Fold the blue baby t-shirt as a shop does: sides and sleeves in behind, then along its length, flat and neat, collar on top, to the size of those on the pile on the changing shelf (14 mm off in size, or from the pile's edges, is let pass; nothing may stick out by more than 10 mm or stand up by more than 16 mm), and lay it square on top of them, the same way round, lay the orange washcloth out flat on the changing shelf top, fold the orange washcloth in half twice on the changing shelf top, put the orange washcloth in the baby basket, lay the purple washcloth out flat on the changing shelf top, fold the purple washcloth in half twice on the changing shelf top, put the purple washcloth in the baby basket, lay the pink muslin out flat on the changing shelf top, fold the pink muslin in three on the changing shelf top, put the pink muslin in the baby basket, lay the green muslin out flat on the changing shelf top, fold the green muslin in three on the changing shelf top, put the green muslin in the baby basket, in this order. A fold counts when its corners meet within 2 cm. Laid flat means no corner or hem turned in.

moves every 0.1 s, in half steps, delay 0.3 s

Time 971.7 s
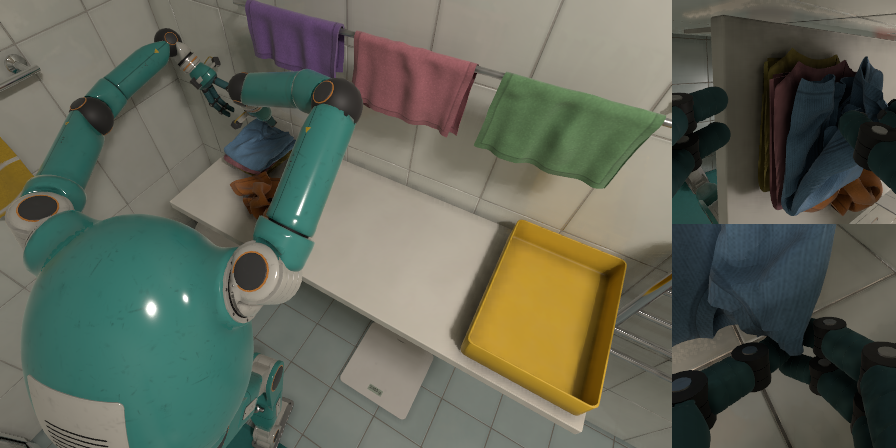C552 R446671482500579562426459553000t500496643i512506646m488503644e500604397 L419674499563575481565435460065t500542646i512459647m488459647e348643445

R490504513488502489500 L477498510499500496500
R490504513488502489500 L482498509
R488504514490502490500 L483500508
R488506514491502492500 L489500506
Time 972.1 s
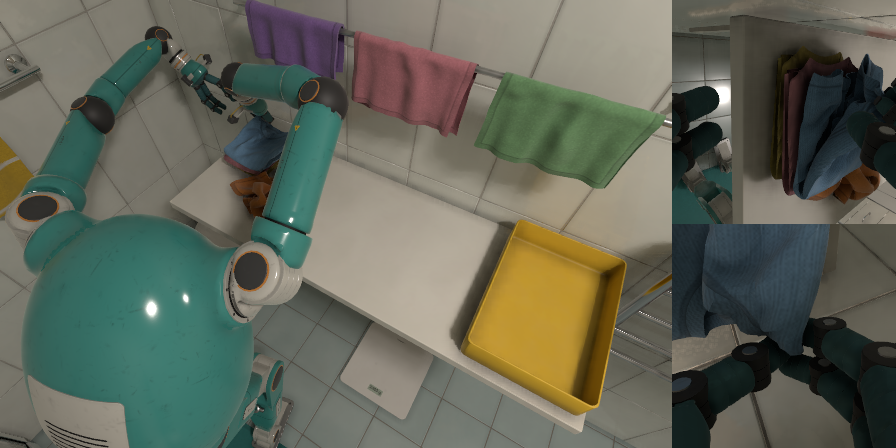C552 R444672485507584553424470557000t500496643i512506646m488503644e491606402 L412673502566572480562432461075t500547646i512454647m488454647e349642445

R490506513490502490500 L488500504498500501500
R487506513490502490500 L488500504
R487508513490502490500 L491500505
R490510513490502490500 L494502505
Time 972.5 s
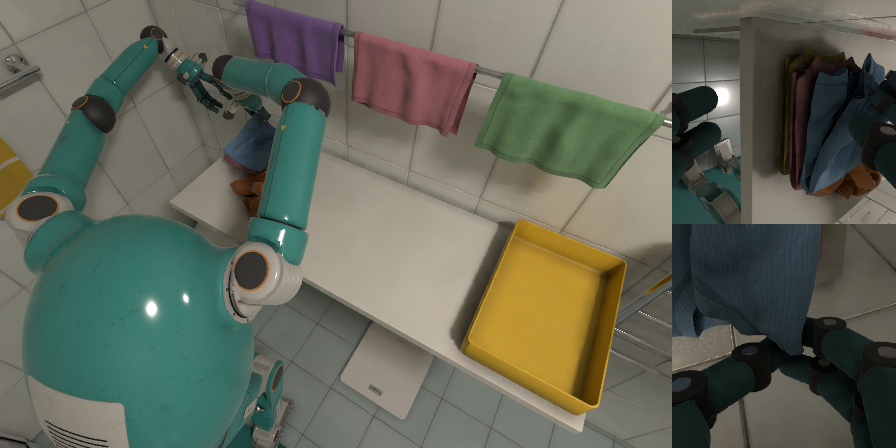C552 R442673488513588546423480560000t500496643i512506646m488503644e483609406 L409673504566572479562432461076t500547646i512454647m488454647e350642445

R490510513491502492500 L495502504
R490510513493502491500
R491514515493500491500 L496500501
R491516515493500491500 L496502501
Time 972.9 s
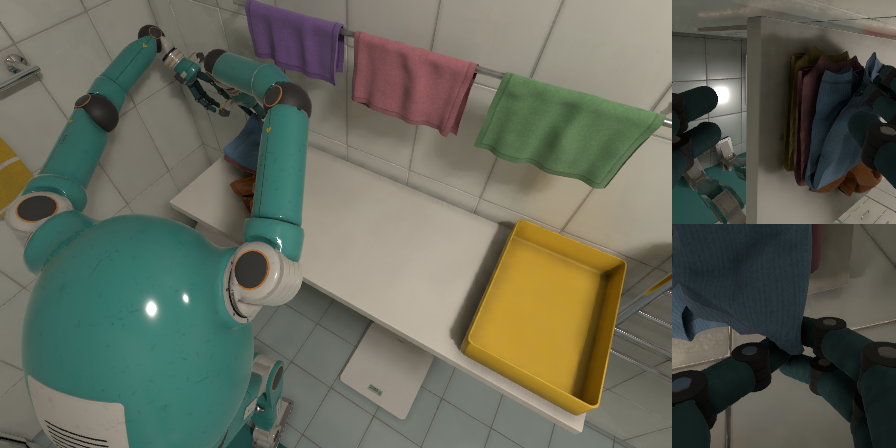C552 R440675490520590539423490563000t500496643i512506646m488503644e473614409 L408673505566572479562432461076t500547646i512454647m488454647e352641445

R492516512494500489500 L497504502
R493518511493500488500
R495516509493500491500
R495516507
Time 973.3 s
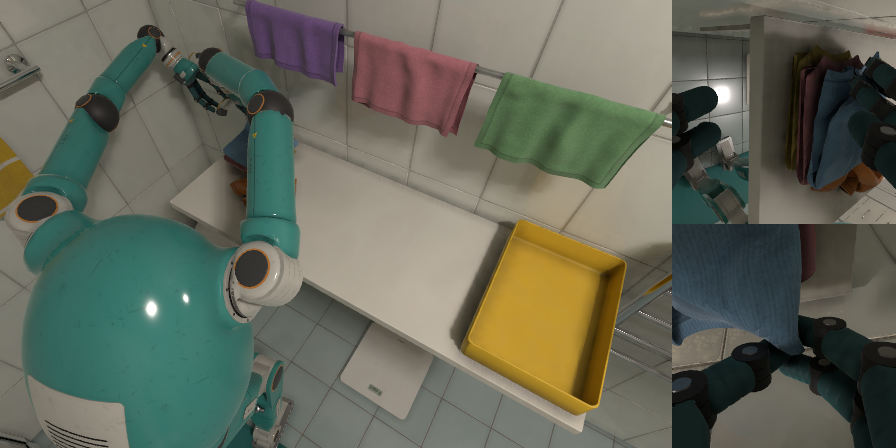C552 R438678493526590534423498563000t500496643i512506646m488503644e466618411 L407674505566572479562432461076t500547646i512454647m488454647e352641445

R497516505499500496500
R499514506499500496500 L500500500
R498514504
R500514503499500498500
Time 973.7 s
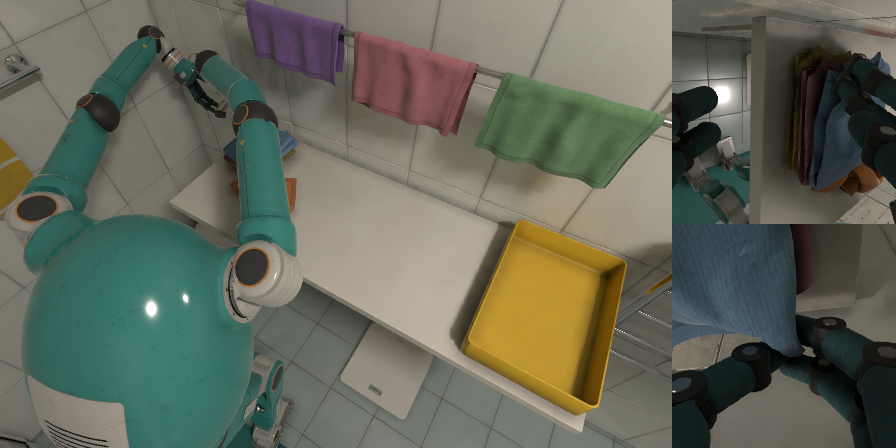C552 R437682495531590530423505563000t500496643i512506646m488503644e456626412 L407674505566572479562432461076t500547646i512454647m488454647e353641445

R500512503
R498506501499500498500
hold
R500500500
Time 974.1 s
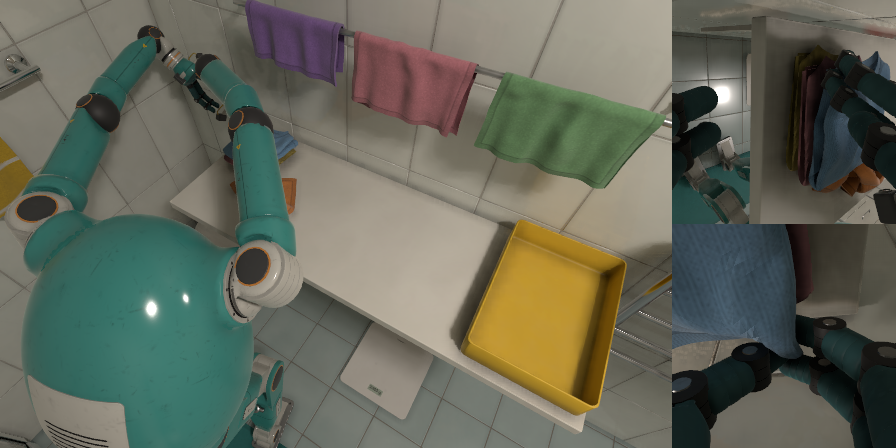C552 R437684495533590529423507563000t500496643i512506646m488503644e453630412 L407674505566572479562432461076t500547646i512454647m488454647e353641445

hold
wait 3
R497500502501500502500t500506497i500493497m500496498
R492500506502500503500t500499500i500499499m500502500
R491502507502500506500t500491502i500506501m500509502
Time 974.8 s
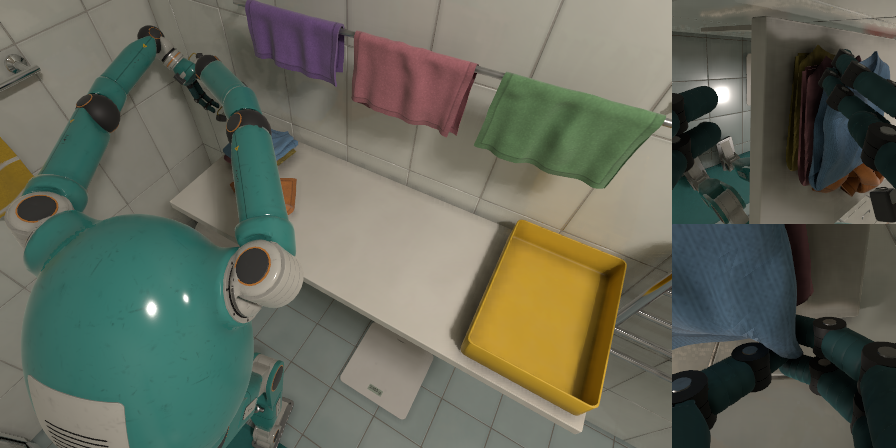C552 R437685495533590529423508563000t500496643i512506646m488503644e452630412 L407674505566572479562432461076t500547646i512454647m488454647e353641445

R492502506502500506500m500508502
R494500505504500505500t500485502i500512500m500511501
R495500504504500505500t500494501i500505500m500505501
R495500504504500505500t500492500i500508500m500509500
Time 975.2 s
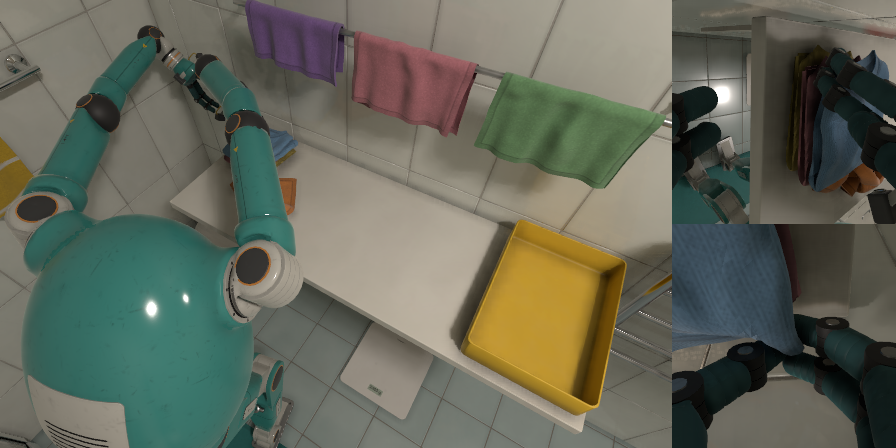C552 R436685497530590530423505563000t500491644i512509646m488508645e451631412 L407674505566572479562432461076t500547646i512454647m488454647e353641445

R495498504504500505500t500496500i500504500m500505500
R497492502505500506500t500495500i500506500m500506500
R497486500507500509500t500496500m500504500e528464500
R496478498509500511500i500503500m500503500e534462498
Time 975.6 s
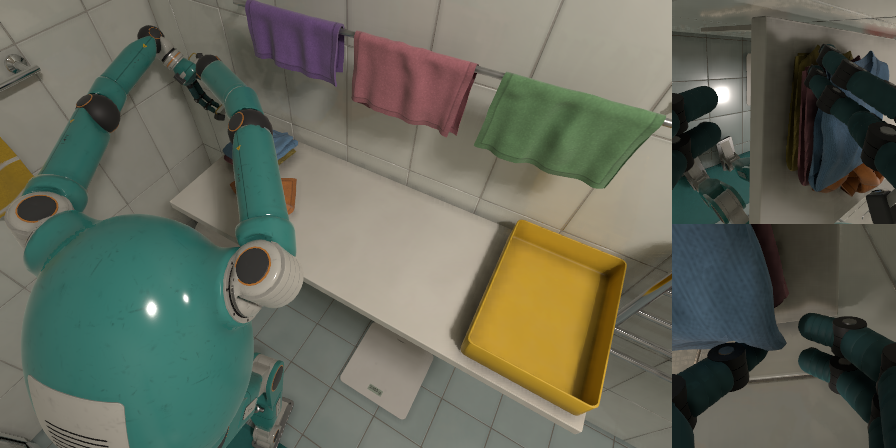C552 R434685498527590533423501563020t500481645i512518646m488517646e453630413 L407674505566572479562432461076t500547646i512454647m488454647e353641445

R498470494509500508500e536464497
R500470487508500507500e536460494
R502468480508500507500
R509468473509500505500
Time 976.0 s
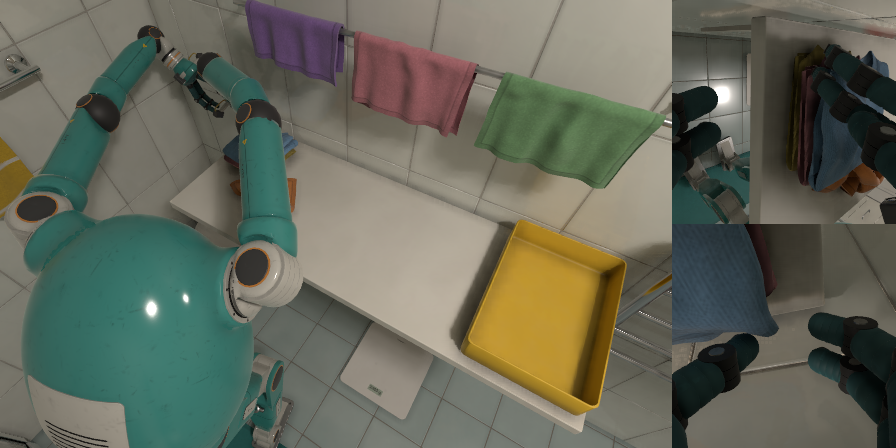C552 R434681497522590538423492563029t500476645i512522646m488522646e459624412 L407674505566572479562432461076t500547646i512454647m488454647e353641445

R514472466509500505500
R520474461506498508500 L508500497505500506500
R523478458506494511500 L515498493508500514500t500501500i500499500m500499500
R529480454504492512500 L524496486511500517500
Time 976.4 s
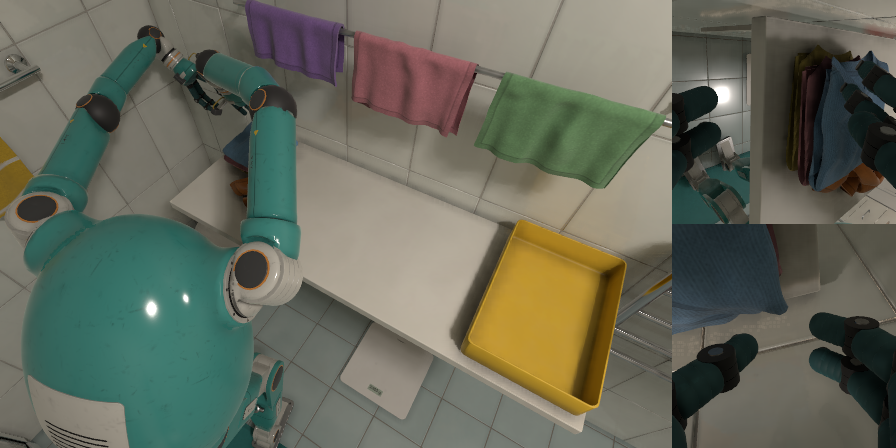C552 R435674492517588545423484562030t500476645i512523646m488523646e471612409 L407674505566572479562432461076t500547646i512454647m488454647e353641445

R537482447503490510500 L538494480511500517500t500501500
R546484443503490510500e585466455 L548496474510500515500t500501500i500499500m500499500
R551484439504490512500 L557494472510500515500t500501500i500498500m500498500
R556490432504492512500 L563492467511500517500t500501500e516476500
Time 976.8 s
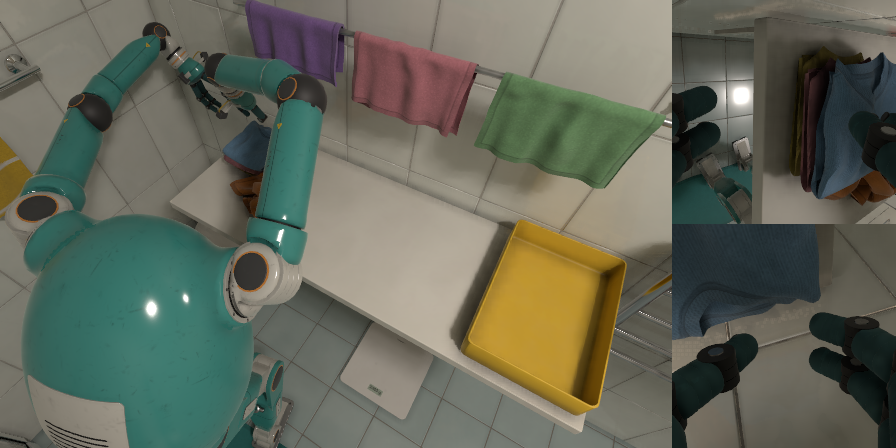C552 R440670483509587549422476558030t500476645i512523646m488523646e483606404 L411674503559580484568441457077t500548646i512454647m488454647e348640444

R556494432503492510500 L567494465510500515500i500499500m500499500e520476499
R536496459 L541496478505500509500
R512500486500498503500 L514500492
L498500501500500500500
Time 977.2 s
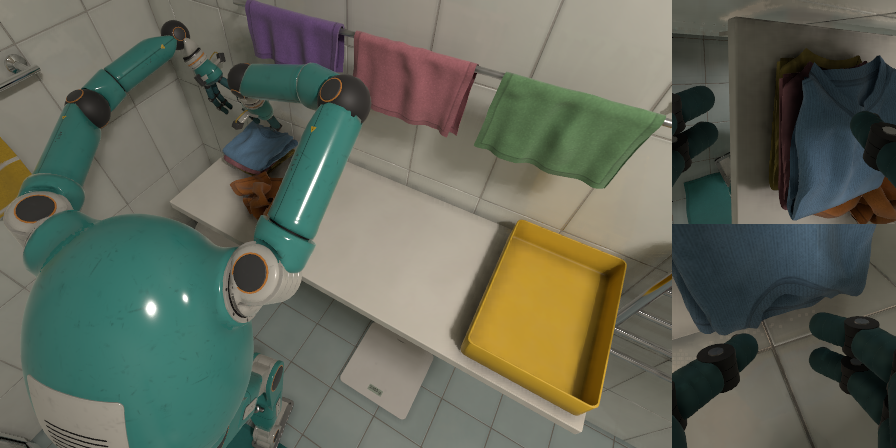C552 R452667467497585553421466550030t500476645i512523646m488523646e507599390 L425672496547588491576455453080t500549646i512452647m488452647e350636444

hold
R506502501t500496500i500504500m500504500 L502502499499500498500t500496500i500504500m500504500
R528514503502500509500 L502508496493502491500t500495500m500505500
R549526507505498519500t500496500i500504500m500504500 L501516494488502482500t500492500i500508500m500509500
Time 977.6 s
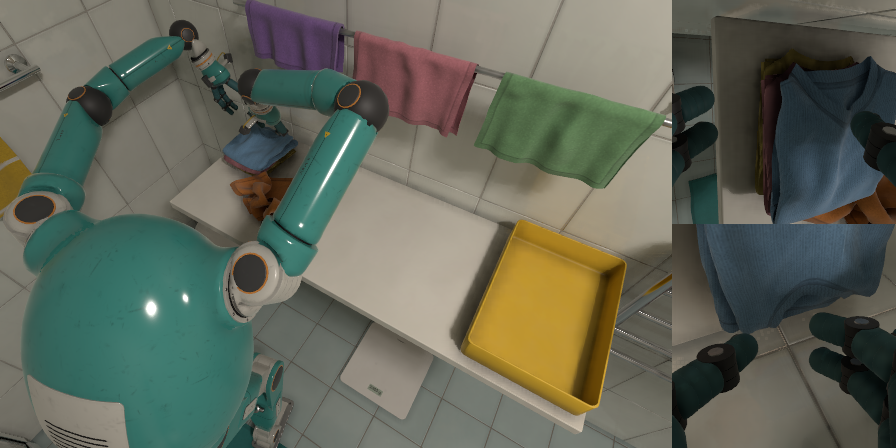C552 R453667466496585553420465550030t500476645i512523646m488523646e510599388 L426672495546589492576456452080t500549646i512452647m488452647e351635444

R552536510506496523500t500495500i500505500m500505500 L500520497485500478500t500490500i500512500m500512500
R540540512507496522500 L501520494484500477500t500489500i500512500m500512500
R527548517507498518500t500496500i500504500m500504500 L501524492485502481500t500489500i500512500m500512500
R518554519504498515500t500497500i500504500m500504500e518536503 L501528492489502486500t500488500i500512500m500512500
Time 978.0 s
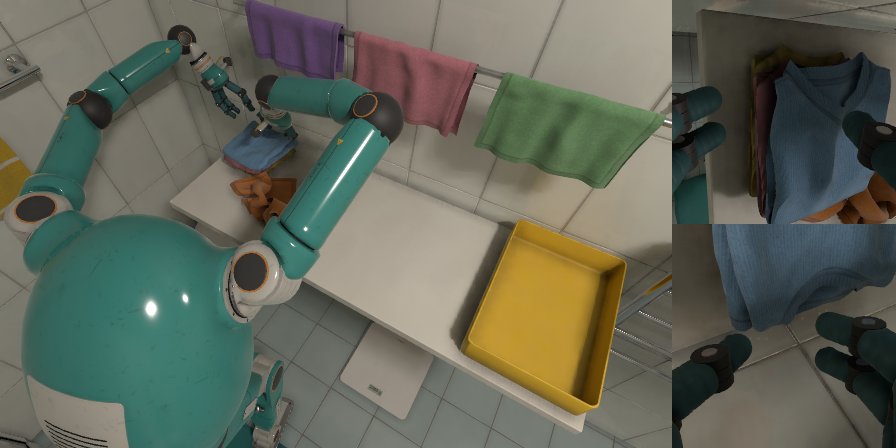C552 R461672467486582555424455547039t500471645i512528646m488527647e520606384 L427675494555582485571445456063t500540646i512460647m488461647e349640444

R512552518503498513500e511530507 L503526495490502487500t500488500i500512500m500512500
R507544515502498512500e508524507 L503522495490502487500t500497499i500503499m500502499
R500526510t500499500e503518508 L507512492t500491497i500507498m500507498
R494510505501500502500e498508507 L508506494498500497500t500498500i500502500m500501500
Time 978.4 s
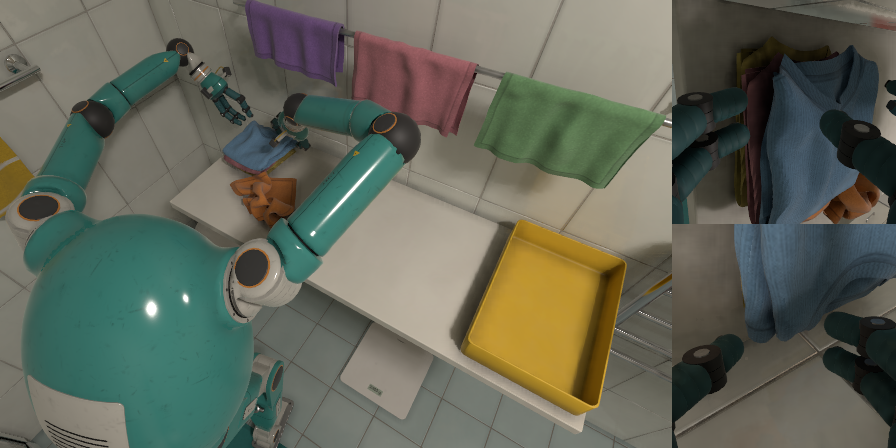C552 R465681470476579557429446545048t500467645i512532647m488532647e525612383 L427680492563574478564434460038t500528646i512473647m488474647e347645444

R491502505501500502500 L506502495t500493498i500506499m500506499
R489502506 L505502496t500489497i500509498m500508498
R491500507 Lt500500501i500501500m500500501
R492500506 Lt500497500i500503500m500503500
